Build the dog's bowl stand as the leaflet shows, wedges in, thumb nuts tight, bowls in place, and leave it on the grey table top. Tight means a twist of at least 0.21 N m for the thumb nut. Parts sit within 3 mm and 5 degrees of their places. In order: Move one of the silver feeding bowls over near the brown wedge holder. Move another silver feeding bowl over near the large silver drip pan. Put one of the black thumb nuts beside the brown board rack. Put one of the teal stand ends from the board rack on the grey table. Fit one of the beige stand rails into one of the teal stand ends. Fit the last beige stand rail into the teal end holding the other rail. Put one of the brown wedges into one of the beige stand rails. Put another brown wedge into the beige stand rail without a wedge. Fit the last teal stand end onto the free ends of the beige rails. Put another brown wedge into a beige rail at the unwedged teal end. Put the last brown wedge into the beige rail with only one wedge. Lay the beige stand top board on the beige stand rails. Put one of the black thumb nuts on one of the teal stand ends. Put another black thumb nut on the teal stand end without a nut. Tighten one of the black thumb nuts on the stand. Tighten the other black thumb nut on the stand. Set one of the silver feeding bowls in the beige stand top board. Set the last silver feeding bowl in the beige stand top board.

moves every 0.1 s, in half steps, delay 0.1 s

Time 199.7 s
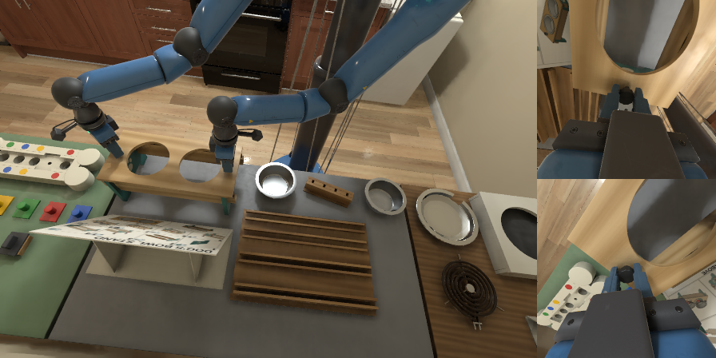C559 R391669372501600500575500434026e456604418 L482668362500600500503500600026e556615391

L501508498500520500500
L501508498500538500500
L504508498500546500500
L506504499500546500500
L504504501500546500500
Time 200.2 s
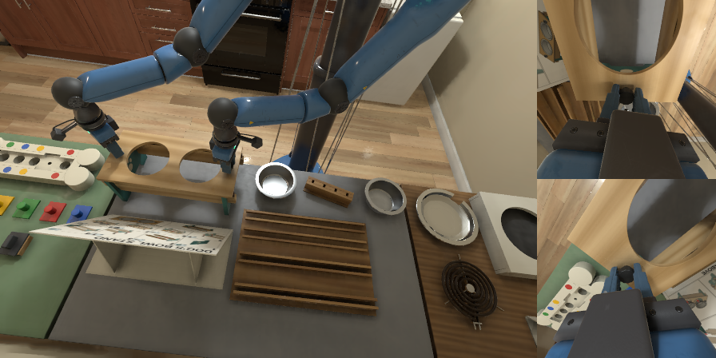C559 R391669372501600500575500434026e456604418 L482669362499600500531500595026e556616391

L503504502501548498500
L503504502500548497500
L500504503501548498500
L499504502501548498500
L500504500500546500500
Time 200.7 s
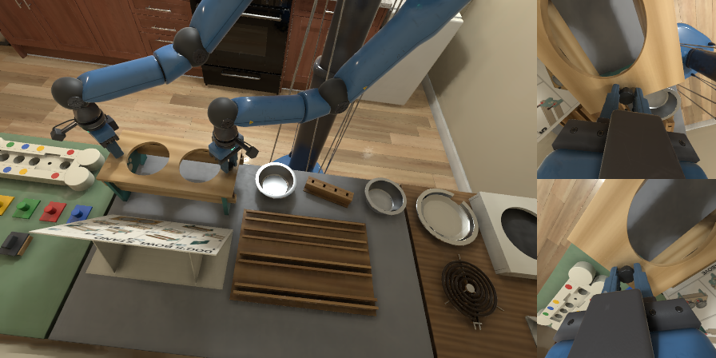C559 R391669372501600500576500434026e456604418 L482669362500600500569500572026e556616391

L501504498500546500500
L502504497500548500500
L503504500500548500500
L504504501500552500500
L504502501501572498500
